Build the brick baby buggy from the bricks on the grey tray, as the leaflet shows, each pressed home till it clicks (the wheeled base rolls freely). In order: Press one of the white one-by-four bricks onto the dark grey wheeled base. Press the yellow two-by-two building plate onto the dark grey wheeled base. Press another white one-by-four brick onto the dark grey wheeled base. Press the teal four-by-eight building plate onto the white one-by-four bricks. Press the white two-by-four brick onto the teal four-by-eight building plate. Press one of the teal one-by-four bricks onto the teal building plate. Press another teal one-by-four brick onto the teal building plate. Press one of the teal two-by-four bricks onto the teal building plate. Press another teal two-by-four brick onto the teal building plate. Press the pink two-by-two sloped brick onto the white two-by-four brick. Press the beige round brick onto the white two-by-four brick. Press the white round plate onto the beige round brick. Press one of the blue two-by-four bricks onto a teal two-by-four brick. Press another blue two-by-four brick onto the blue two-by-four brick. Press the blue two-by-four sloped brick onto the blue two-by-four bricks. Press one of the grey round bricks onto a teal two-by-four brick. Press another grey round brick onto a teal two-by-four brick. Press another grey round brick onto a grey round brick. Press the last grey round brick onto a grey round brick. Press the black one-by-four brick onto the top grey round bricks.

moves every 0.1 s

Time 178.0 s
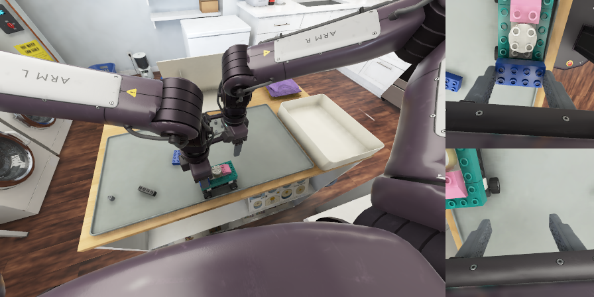C553 R509610334500600500466500594078e574511310 L484609303500600501533501406062e417512285 E488554

L499502499
L499502500
hold
L499503499
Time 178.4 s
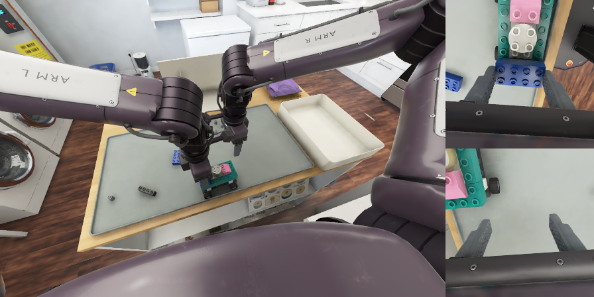C553 R509610334500600500466500594078e574511310 L484609304500600500533500406062e417512285 E488554

hold
hold
hold
hold
L499502500
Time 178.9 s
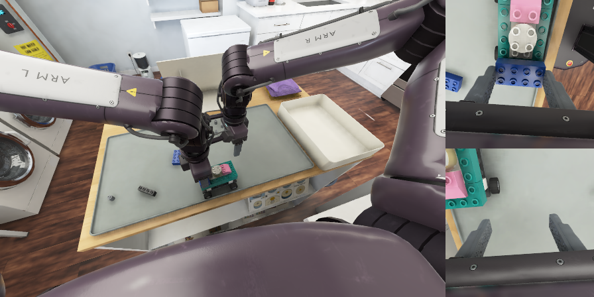C553 R509610334500600500466500594078e574511310 L484609304500600500533500406062e417512285 E488554

L499503500500499500500
L499504499
hold
hold
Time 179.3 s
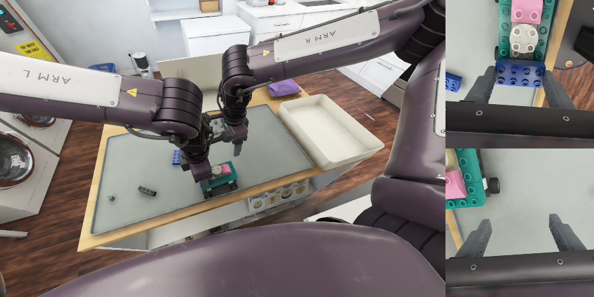C553 R509610334500600500466500594078e574511310 L484610304500600500534500406062e417513285 E488554

L499507499
L499512499
L499516498
L499517499
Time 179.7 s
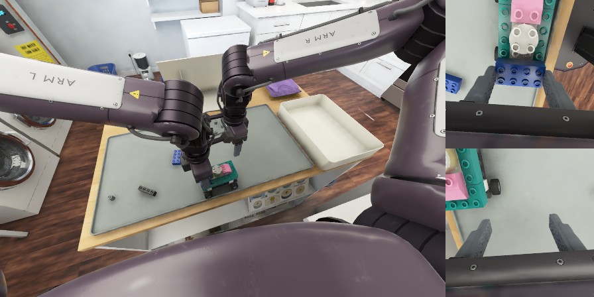C553 R509610335500600500466500594078e573511311 L484611304501600501534501406062e417514287 E488554

hold
L496517498
L496514497
L496511497
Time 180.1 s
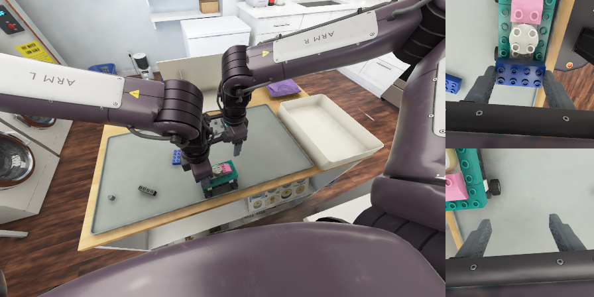C553 R509610335500600500466500594078e573512311 L484610304501600501534501406062e417514287 E488554

L497510498
hold
hold
hold
